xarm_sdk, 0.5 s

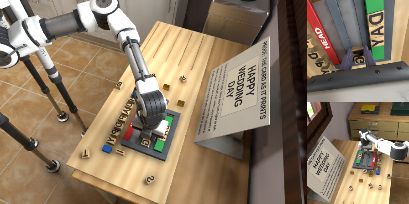R 744 136 43, -1 0 -100, 96 28 -1, 29. Base. Camera 897 -122 710, -28 49 -82, 81 58 7
arm.set_servo_cartesian([744.1, 135.8, 43.3, -179.6, -0.3, 106.1])
arm.set_gripper_position(223)
base.move(0.0, 0.0, 0.0)

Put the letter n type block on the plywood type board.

arm.set_servo_cartesian([736.9, 131.6, 70.3, -179.6, -0.3, 106.1])
arm.set_gripper_position(146)
base.move(-0.2, -0.1, 0.0)
